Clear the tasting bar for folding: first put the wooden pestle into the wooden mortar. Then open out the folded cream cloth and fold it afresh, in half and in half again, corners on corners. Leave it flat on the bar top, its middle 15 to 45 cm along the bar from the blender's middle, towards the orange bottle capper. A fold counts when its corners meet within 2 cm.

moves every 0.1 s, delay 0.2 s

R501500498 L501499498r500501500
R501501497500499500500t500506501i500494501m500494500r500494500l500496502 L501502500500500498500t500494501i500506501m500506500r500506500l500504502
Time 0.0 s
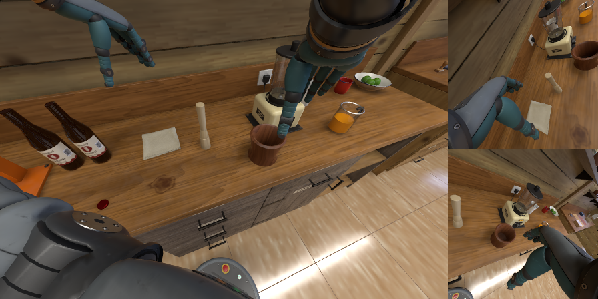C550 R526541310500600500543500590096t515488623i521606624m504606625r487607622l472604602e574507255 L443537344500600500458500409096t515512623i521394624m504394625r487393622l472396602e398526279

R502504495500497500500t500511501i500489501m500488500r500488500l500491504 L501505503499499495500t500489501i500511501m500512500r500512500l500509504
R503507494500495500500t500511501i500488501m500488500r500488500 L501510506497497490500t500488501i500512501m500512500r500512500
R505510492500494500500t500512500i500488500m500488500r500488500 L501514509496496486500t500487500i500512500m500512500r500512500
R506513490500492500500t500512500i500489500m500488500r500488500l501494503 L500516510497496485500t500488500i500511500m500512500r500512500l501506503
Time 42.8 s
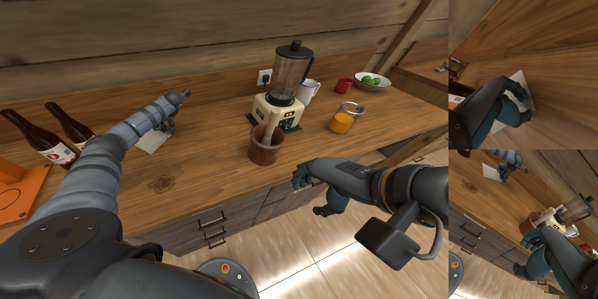C550 R541577286500600500466500594044t515518624i521576625m504576625r488577622l473579609e606541226 L431619383500600500591500458023t515473624i524436626m506434625r490460566l479461560e424570310

Lt500496500i500506500m500504500
Lt500496500i500506499m500504500
Lt500495500i500507499m500505500
Lt500495500i500506500m500505500
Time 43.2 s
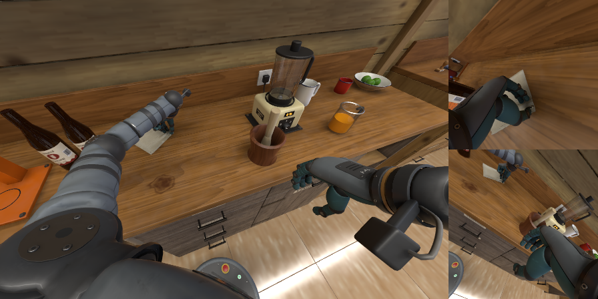C550 R541577286500600500466500594044t515518624i521576625m504576625r488577622l473579609e606541227 L431619383500600500591500458015t515469625i524441626m507438625r490460566l479461560e424570311

Lt500494500i500505500m500505500
Lt500494499i500506499m500505500
Lt500493499i500506499m500505500
Lt500493500m500506500
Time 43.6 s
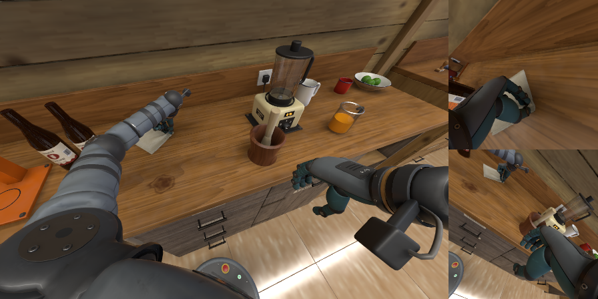C550 R541577286500600500466500594044t515518624i521576625m504576625r488577622l473579609e606541227 L431619383500600500591500458004t515465625i524448626m507443625r490460566l479461560e424570311

Lm500506500
Lt501493499m499506499
Li498504499m499503499
Lt501488496i498505498m499505497r500500499l500500499
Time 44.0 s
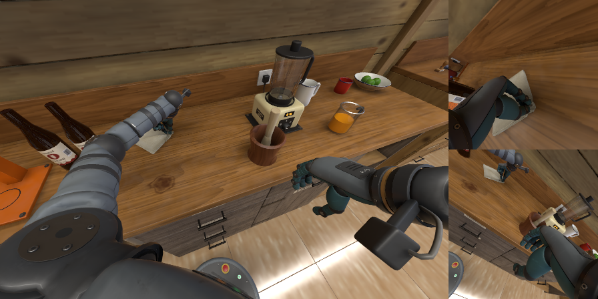C550 R541577286500600500466500594044t515518624i521576625m504576625r488577622l473579609e606541227 L431619383500600500591500458000t514463626i525451625m507448627r490460566l479461560e424570311

Lt502484495i497507497m499507496r500500497l500500497
Ll501500497
Lr500500497
Lr500500497l501499497
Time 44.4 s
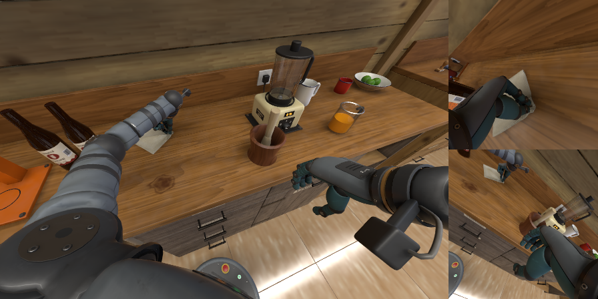C550 R541577286500600500466500594044t515518624i521576625m504576625r488577622l473579609e606541227 L431619383500600500591500458000t513463626i524452625m506449626r490460564l479461557e424570311

hold
Lr500500497l500500498
L501499498r500500497l500500498
L503494497l500500498
L505488496r500499497l500499498
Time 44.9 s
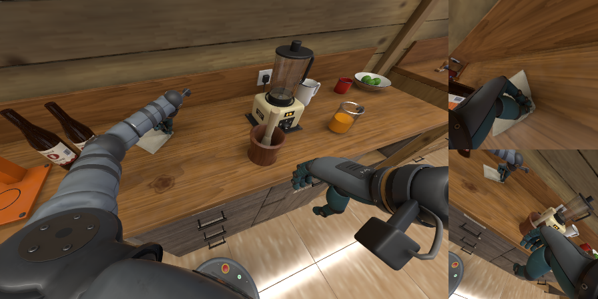C550 R541577286500600500466500594044t515518624i521576625m504576625r488577622l473579609e606541227 L431619383500600500591500458000t513463626i524452625m506449626r491460560l479460554e424570311

L506483496l500499498
L506483496
L504489496r499499499l500499499
hold
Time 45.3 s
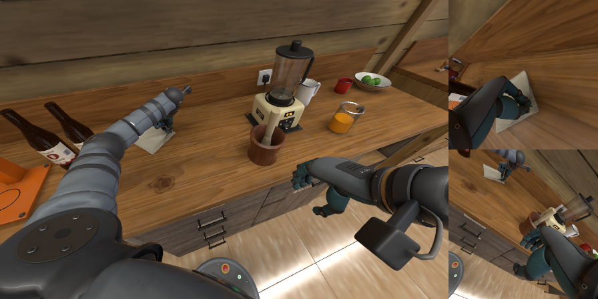C550 R541577286500600500466500594044t515518624i521576625m504576625r488577622l473579609e606541226 L433614382500600500591500458000t513463626i524452625m506449626r491459557l479459552e424569311

Lr499498499
hold
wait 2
L510499495
L521499490
